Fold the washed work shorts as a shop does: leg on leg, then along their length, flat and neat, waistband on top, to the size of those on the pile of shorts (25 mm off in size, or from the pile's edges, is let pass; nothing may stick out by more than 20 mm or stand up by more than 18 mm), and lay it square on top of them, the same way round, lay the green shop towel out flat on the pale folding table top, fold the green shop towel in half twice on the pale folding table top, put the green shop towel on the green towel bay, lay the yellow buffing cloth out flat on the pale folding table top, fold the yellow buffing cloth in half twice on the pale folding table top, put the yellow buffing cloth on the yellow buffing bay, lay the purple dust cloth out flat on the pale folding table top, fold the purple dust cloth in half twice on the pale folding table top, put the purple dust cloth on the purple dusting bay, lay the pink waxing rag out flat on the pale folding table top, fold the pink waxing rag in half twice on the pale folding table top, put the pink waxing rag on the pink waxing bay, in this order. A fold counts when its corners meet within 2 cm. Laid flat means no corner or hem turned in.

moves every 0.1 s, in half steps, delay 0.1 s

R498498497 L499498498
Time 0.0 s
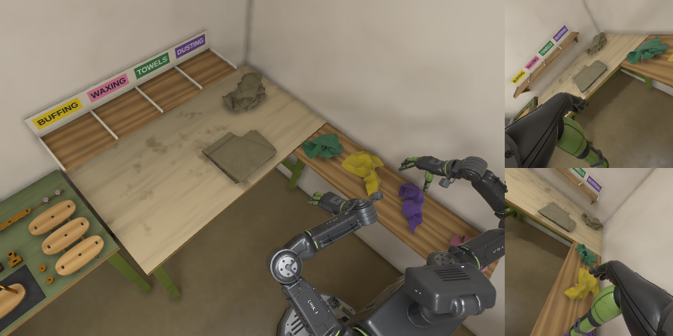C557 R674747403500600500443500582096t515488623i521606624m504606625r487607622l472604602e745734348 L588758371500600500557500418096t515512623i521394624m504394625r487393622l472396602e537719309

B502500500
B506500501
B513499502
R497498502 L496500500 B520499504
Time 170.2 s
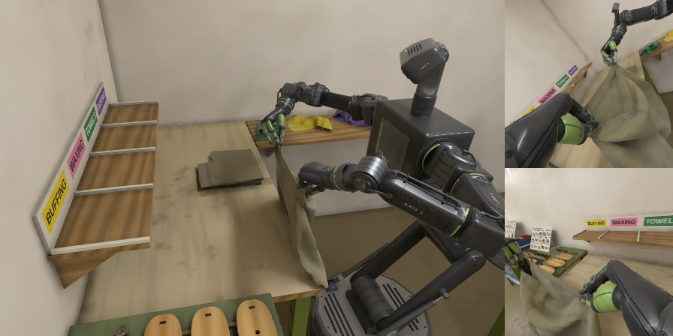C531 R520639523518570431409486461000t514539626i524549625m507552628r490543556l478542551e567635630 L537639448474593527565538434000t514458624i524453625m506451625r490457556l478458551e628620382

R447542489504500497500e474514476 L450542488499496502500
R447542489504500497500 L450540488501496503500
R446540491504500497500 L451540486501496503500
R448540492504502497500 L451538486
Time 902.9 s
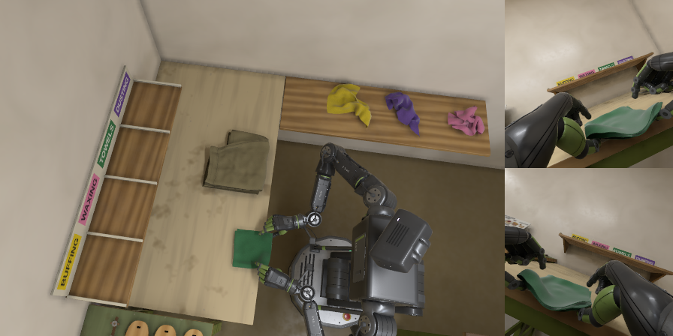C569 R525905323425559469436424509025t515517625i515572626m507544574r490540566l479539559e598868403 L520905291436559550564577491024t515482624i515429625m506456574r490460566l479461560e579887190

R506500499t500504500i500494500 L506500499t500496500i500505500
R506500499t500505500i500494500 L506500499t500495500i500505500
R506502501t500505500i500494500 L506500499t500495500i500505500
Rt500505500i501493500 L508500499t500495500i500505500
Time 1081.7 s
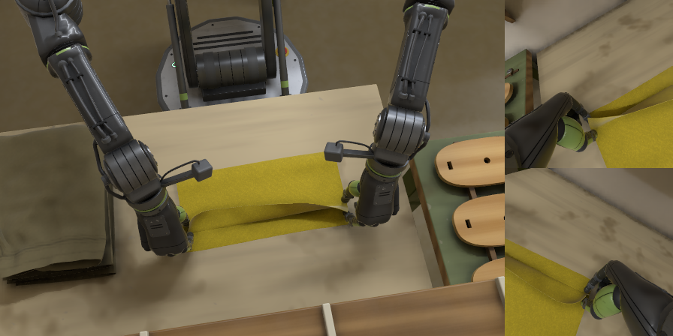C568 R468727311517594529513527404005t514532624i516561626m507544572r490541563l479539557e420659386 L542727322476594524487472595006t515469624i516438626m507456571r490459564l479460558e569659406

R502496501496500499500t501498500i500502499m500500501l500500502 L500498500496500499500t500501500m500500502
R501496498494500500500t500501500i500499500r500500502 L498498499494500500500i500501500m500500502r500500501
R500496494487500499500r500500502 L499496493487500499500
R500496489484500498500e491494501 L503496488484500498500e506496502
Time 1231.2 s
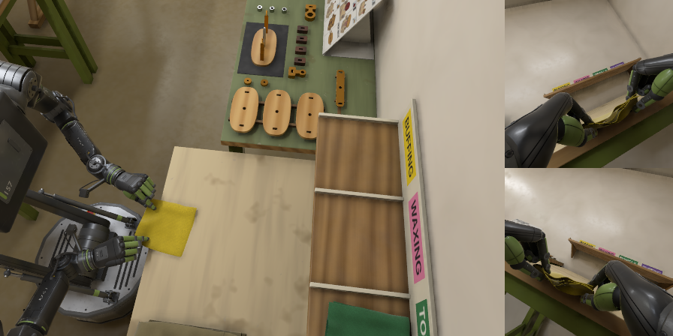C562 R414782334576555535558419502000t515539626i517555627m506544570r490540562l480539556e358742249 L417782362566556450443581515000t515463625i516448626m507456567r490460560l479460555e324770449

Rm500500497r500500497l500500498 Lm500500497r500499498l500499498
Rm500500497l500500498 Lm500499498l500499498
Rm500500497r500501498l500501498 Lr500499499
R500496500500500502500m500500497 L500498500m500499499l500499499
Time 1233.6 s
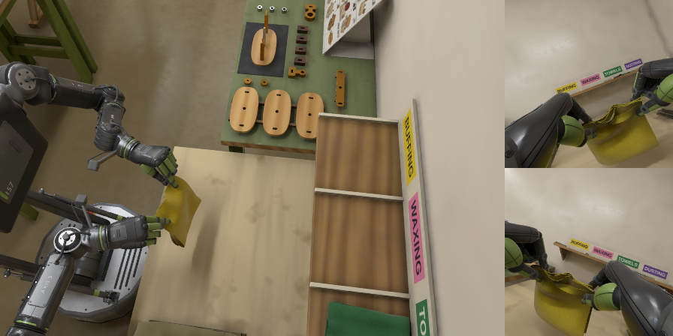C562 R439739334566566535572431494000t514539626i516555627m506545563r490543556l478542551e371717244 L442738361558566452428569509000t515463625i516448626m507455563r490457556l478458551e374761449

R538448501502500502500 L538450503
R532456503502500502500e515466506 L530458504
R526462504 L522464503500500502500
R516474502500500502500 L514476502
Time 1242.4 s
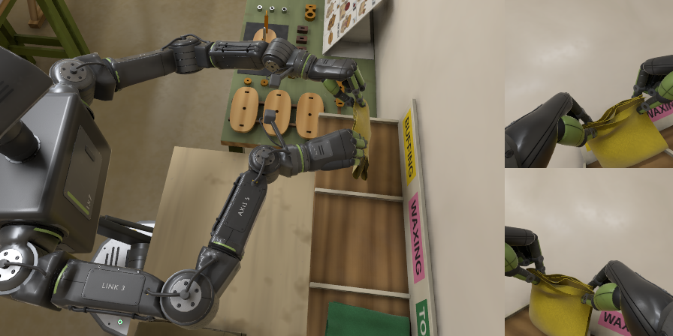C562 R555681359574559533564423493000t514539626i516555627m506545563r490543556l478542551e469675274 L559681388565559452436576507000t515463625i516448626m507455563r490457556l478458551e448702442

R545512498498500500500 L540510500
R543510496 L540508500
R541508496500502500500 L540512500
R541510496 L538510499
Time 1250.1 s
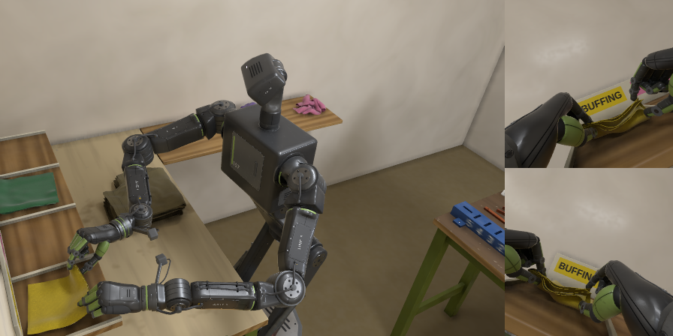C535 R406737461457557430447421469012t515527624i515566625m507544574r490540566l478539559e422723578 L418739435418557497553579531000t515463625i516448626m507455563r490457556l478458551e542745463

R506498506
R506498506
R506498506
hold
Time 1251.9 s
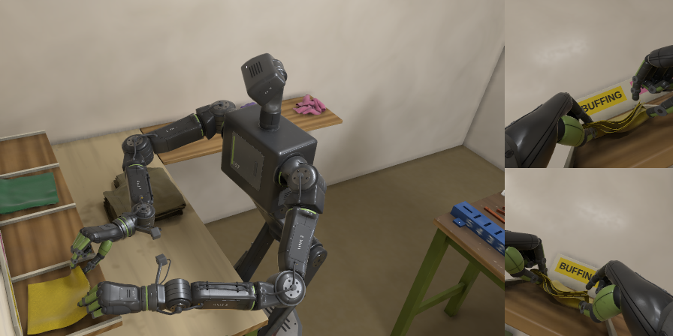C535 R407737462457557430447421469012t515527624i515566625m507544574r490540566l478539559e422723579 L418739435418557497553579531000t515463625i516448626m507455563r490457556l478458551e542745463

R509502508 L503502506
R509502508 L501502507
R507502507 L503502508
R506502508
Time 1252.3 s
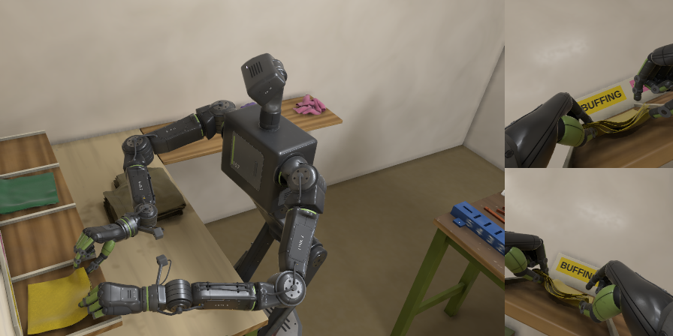C535 R409738463458557429447421469012t515527624i515566625m507544574r490540566l478539559e422724580 L418740435418557497553579531000t515463625i516448626m507455563r490457556l478458551e542746464

R506504508 L503500506
R507506507 L503500506
R507504507 L503502506
R509502508
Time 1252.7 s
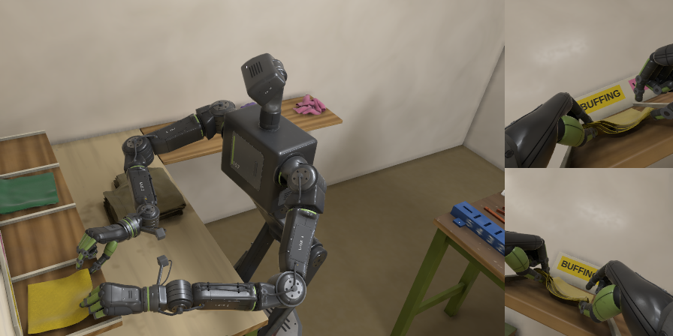C535 R410740464457557430447421469012t515527624i515566625m507544574r490540566l478539559e422725580 L419741436418557497554578531000t515463625i516448626m507455563r490457556l478458551e543746464

R509502508e500496500 L501500504
R509500508
R507498507 L503498506
R509502508
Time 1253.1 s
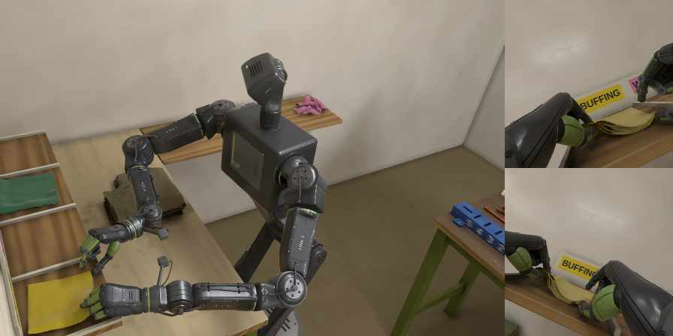C535 R412740465457557429447421469012t515527624i515566625m507544574r490540566l478539559e422725580 L419741436418557497553579531000t515463625i516448626m507455563r490457556l478458551e543746464

R510500507
R510500507 L501498504
R509498506
R506498506
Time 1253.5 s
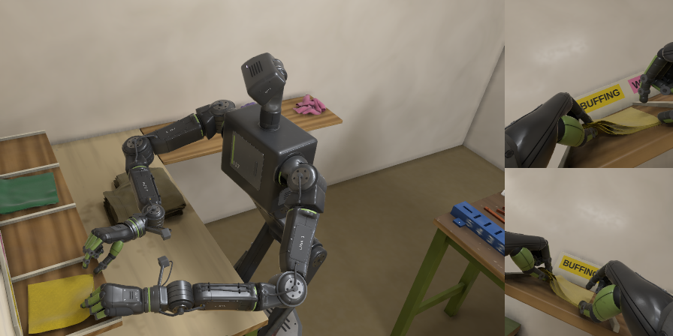C535 R414741466457557430447421469012t515527624i515566625m507544574r490540566l478539559e422726581 L419742436418557497553579531000t515463625i516448626m507455563r490457556l478458551e543746464

hold
hold
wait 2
L500496506
L500494508
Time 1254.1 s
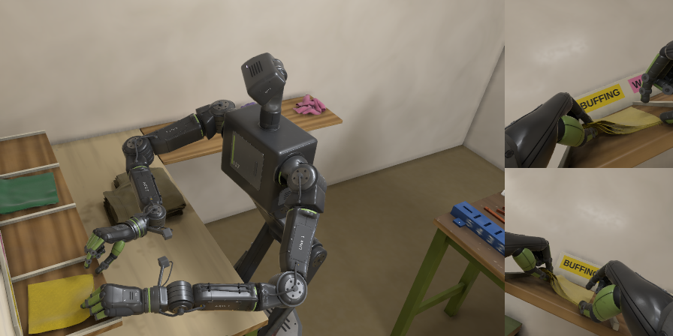C535 R414741467457557430447421469012t515527624i515566625m507544574r490540566l478539559e422726581 L419742436418557497553579531000t515463625i516448626m507455563r490457556l478458551e543746464

hold
hold
L499496507
L497494506t501489496i502509497m500500501r499500501l501501501
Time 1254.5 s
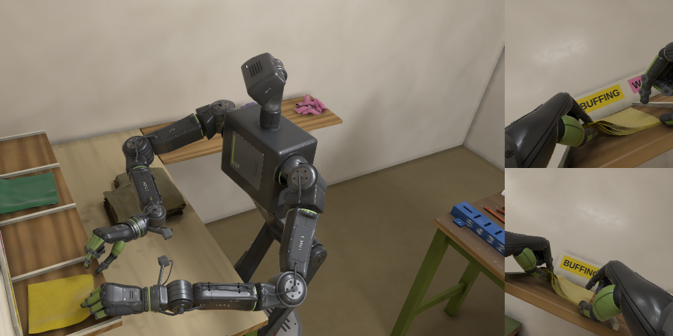C535 R414741467457557430447421469012t515527624i515566625m507544574r490540566l478539559e422726581 L419741436418557497553579531000t515463625i516448626m507455563r490457556l478458551e543747464

L497492503t501499498i500498499m500501506r500503503l500500503
L497490503t500508499i498487500m500501509r500504506l501502506
L497492503t500510499i498485499m499499507r500501505l500501504
R501498504 L496492501t500510500i499487500m499499504r500500504
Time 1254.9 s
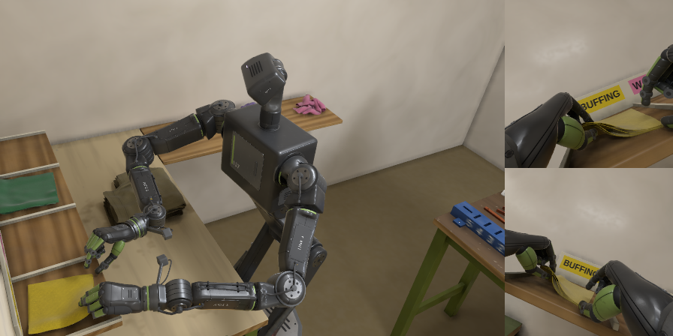C535 R414741467457557430447421469012t515527624i515566625m507544574r490540566l478539559e422726581 L418740436418557497554579531007t515469624i515438625m506456571r490460561l479460556e542746464

L497492503t500505500i500494500m500500502r500500502l500500502
R501498504 L499492504i500499500r500500502
Lm500501501r500500502
L500494506m500501501r500500502l500500501
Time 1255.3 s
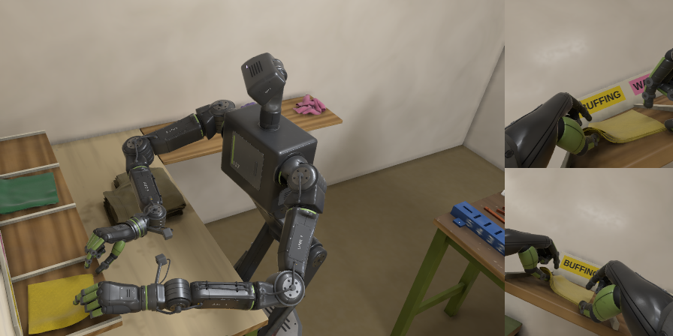C535 R414741467457557429447421469012t515527624i515566625m507544574r490540566l478539559e422726581 L417739436418557497553579531015t515474624i515433625m506456573r490460564l478460558e542746464

L500494506t500499500r500500502l500501501
R501498504 L500494506m500500501l500501501
hold
R503498506 L503496506
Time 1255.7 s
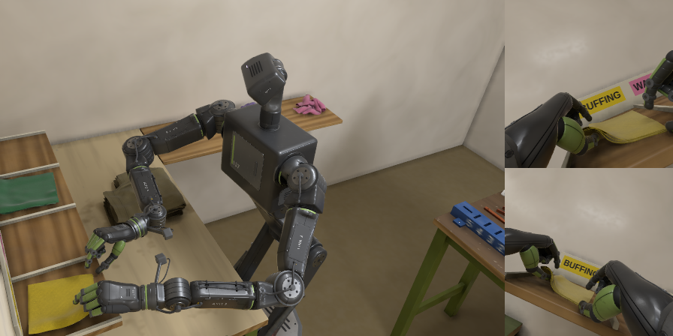C535 R415741467458557430447421469012t515527624i515566625m507544574r490540566l478539559e422726581 L417739436418557497554578531014t515473624i515433625m506456574r490460566l478461559e541746464

R506498506 L507496507
R507496507 L511498508
R510496510 L513498510
R511496511 L514500514
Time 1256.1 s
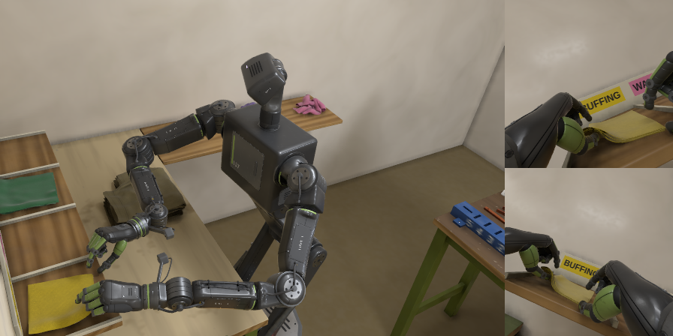C535 R416741467457557430447421469012t515527624i515566625m507544574r490540566l478539559e422726581 L419739436418557497553579531014t515473624i515433625m506456574r490460566l478461559e542747464

R513496513 L516500515
R513496513 L518500515
R513494513 L520498514
R513492513 L518498515
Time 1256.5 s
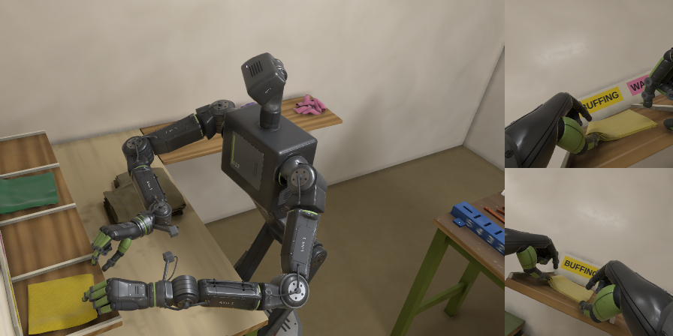C535 R418741469457557430447421469012t515527624i515566625m507544574r490540566l478539559e422727582 L422739439418557497553579531014t515473624i515433625m506456574r490460566l478461559e545750466

R516490513e497492503 L520498517
R514490514 L523498517
R514486514 L526496517
R513488515 L527496518
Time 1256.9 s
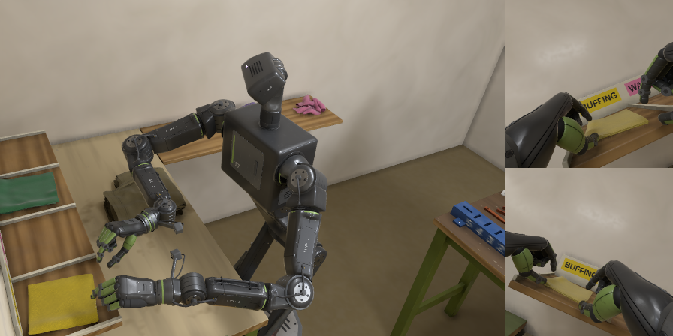C535 R422739472457557430447421469012t515527624i515566625m507544574r490540566l478539559e421726583 L428740442418557497553579531014t515473624i515433625m506456574r490460566l478461559e551753468

R513486515 L527494518
R513486515 L528492520
R511486514 L534486520
R509486514 L540484520
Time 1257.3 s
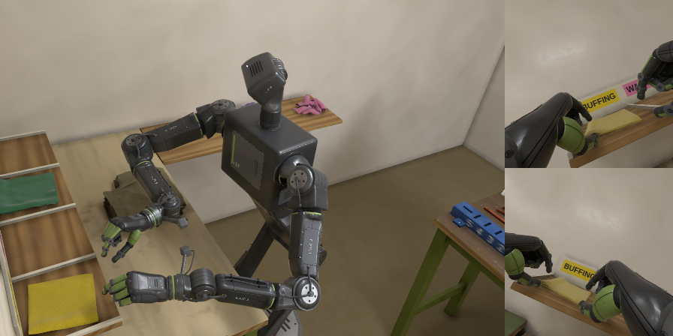C535 R424737475458557429447421469012t515527624i515566625m507544574r490540566l478539559e420726584 L434738445418557497553579531014t515473624i515433625m506456574r490460566l478461559e556756469

R507488513 L540482517
R507488513 L534482514
R506490511 L528484511
R503492511 L521486510
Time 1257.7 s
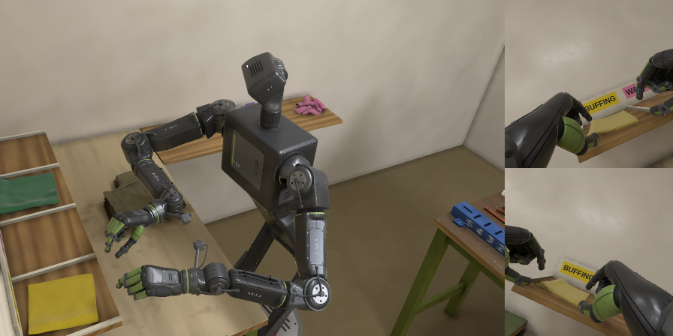C535 R426734477457557430447421469012t515527624i515566625m507544574r490540566l478539559e420725585 L442735447418557497553579531014t515473624i515433625m506456574r490460566l478461559e563756470

L513490507
hold
hold
hold
hold
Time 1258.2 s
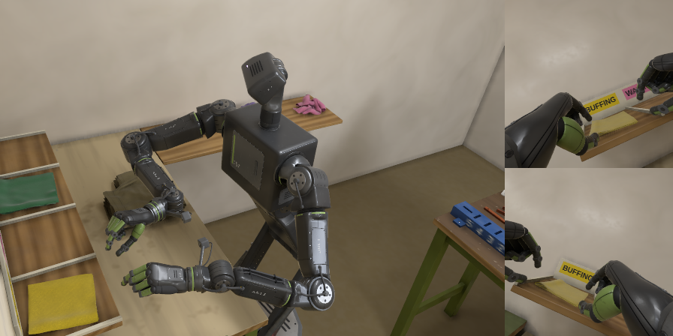C535 R426734477457557430447421469012t515527624i515566625m507544574r490540566l478539559e419725585 L443734448418557497553579531014t515473624i515433625m506456574r490460566l478461559e564756470

hold
L501496501
hold
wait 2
R500502517501498499500t500494500i500506500e492494511 L504502513501498499500t500505500i500495500
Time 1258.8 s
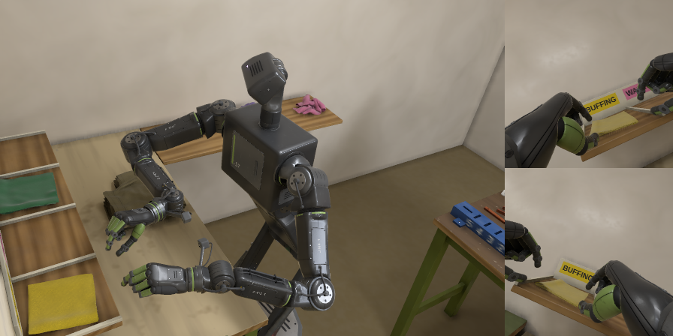C535 R426734477457557430447421469012t515527624i515566625m507544574r490540566l478539559e419725585 L443734448418557497553579531014t515473624i515433625m506456574r490460566l478461559e564755469

R497506534504498496500 L510508524503498494500
R495508551507498493500 L517512534504496490500
R495508562508498491500 L523510539503494489500
R495512574510498490500e481492560 L526514545506494486500
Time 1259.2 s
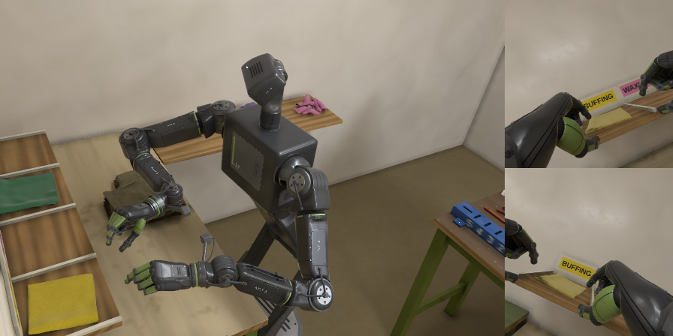C535 R425736485461561431444425465021t515522624i515572625m507544574r490540566l478539559e417724590 L446736452421561496557575534021t515478624i515428625m506456574r490460566l478461559e565759472

R496516578513498490500 L526516548507494484500
R496520578514498489500 L527518546507492484500
R496522575513498487500 L527522546507492484500
R495520574511498489500e489490568 L527520546507492484500
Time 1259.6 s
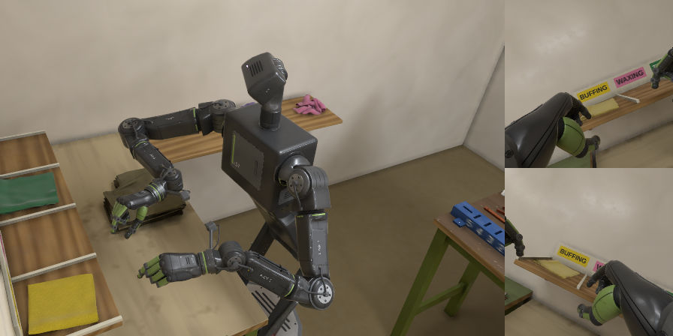C535 R425741501467570437439433458021t515521624i515572625m507544574r490540566l478539559e413723605 L452741462429570495562567541021t515478624i515428625m506456574r490460566l478461559e567763477

R493522575511498489500 L526520548506494483500
R493524578514498489500 L527520549506494483500
R493522581514498489500 L529520548506492486500
R496522581513498487500e506482585 L530522549507492484500
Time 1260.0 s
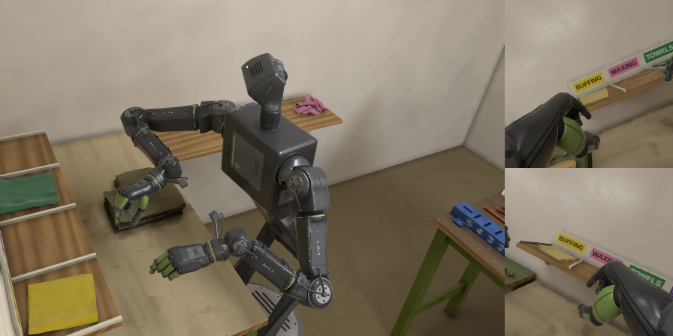C535 R423747520475579444434444450021t515521624i515572625m507544574r490540566l478539559e412721625 L459747473438579495567556549021t515478624i515428625m506456574r490460566l478461559e567768482

R498522576511498489500 L529520551507494484500
R498518568511498489500 L527518546506494486500
R499518561511498489500 L524518544506494486500
R502512549508498491500 L519514532504496487500
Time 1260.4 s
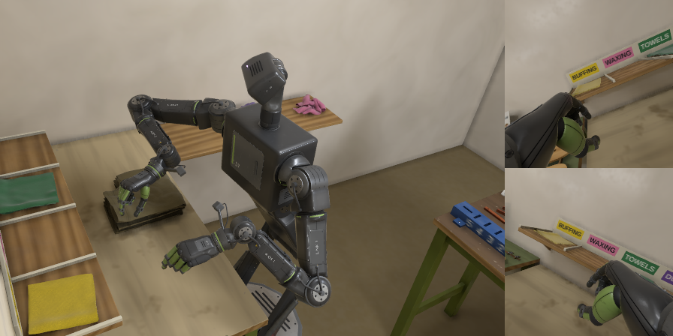C535 R423751534482584449430453446021t515521624i515572625m507544574r490540566l478539559e414719639 L465751482446584496570547554021t515478624i515428625m506456574r490460566l478461559e567770485

R502510538507498496500 L514510523503498491500
R502504521504500499500 L509504511
R501500507
hold
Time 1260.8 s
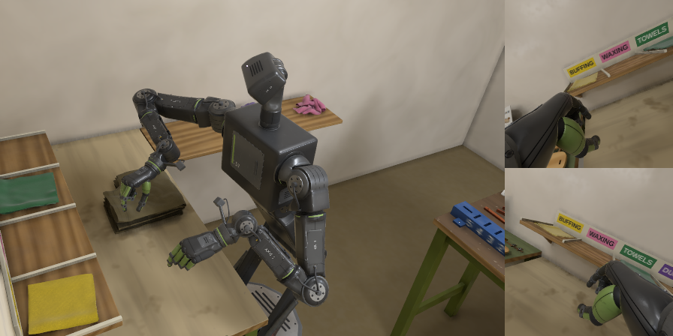C535 R423753541485587453429457444021t515521624i515572625m507544574r490540566l478539559e416717648 L467753486450587496571543556021t515478624i515428625m506456574r490460566l478461559e565771487

hold
L503498500
hold
R504498499 L503500500
L504500499
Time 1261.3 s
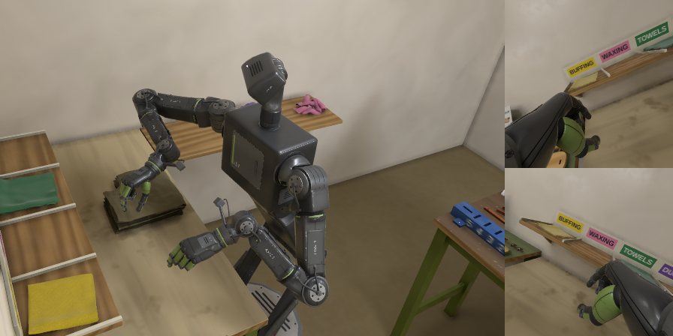C535 R423753541485587453429457444021t515521624i515572625m507544574r490540566l478539559e416717648 L467753486451587496571543556021t515478624i515428625m506456574r490460566l478461559e566771486

hold
hold
hold
B497499497
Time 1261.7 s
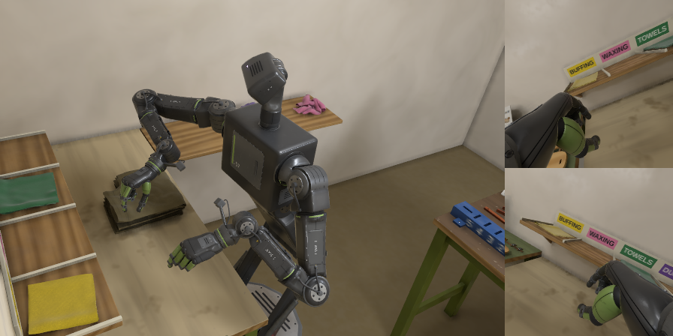C535 R423753540485587453429457444021t515521624i515572625m507544574r490540566l478539559e416717647 L467753486451587496571543556021t515478624i515428625m506456574r490460566l478461559e566771486

B490498487
B480496473
B469494459
B460492447
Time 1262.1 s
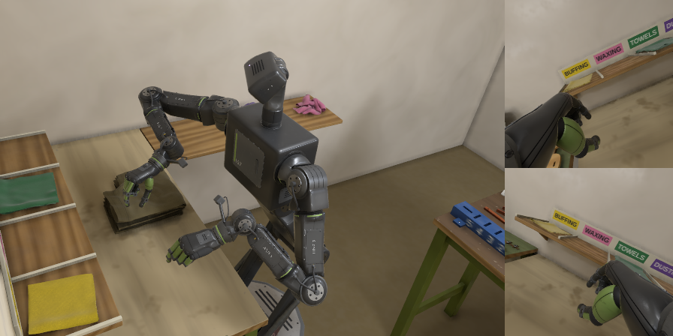C535 R425754553482587454425458449021t515521624i515572625m507544574r490540566l478539559e427717662 L466754496451587501575542550021t515478624i515428625m506456574r490460566l478461559e565771490

B452491437
B447491431
B445491427
B444491426
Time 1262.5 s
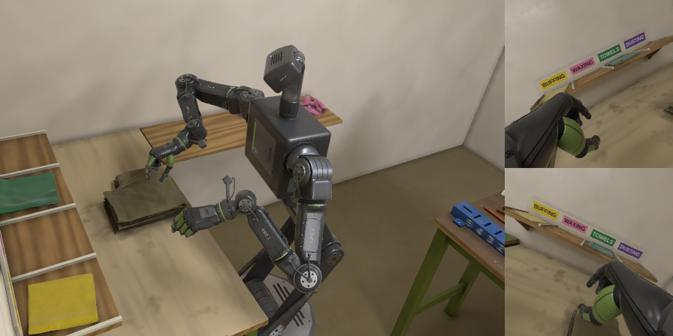C535 R436753588474587458418457463021t515521624i515572625m507544574r490540566l478539559e451717688 L466753524451587509583543536021t515478624i515428625m506456574r490460566l478461559e562771498

B447491430
B450492435
B456493442
B465494453
